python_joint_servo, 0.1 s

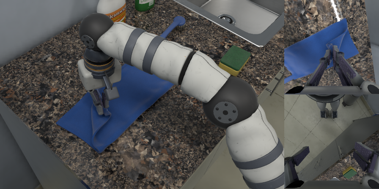R joints 161 4 97 78 -43 -106 85, 278 39 1087, 0 0 -100, 0 100 0, 120. L joints 160 24 -60 48 26 -89 -37, 378 590 981, 2 2 -100, -38 93 1, 6. Torso joints 377. Camera -62 544 1578, 61 -7 -79, -5 -100 5
right.servo_j([2.809, 0.065, 1.690, 1.368, -0.750, -1.847, 1.478])
right.gripper.move(0.120)
left.servo_j([2.800, 0.417, -1.045, 0.842, 0.450, -1.548, -0.649])
left.gripper.move(0.006)
torso.move(0.377)

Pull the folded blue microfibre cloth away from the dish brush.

right.servo_j([2.810, 0.064, 1.690, 1.367, -0.750, -1.848, 1.478])
left.servo_j([2.808, 0.491, -1.000, 0.749, 0.386, -1.560, -0.894])
left.gripper.move(0.008)
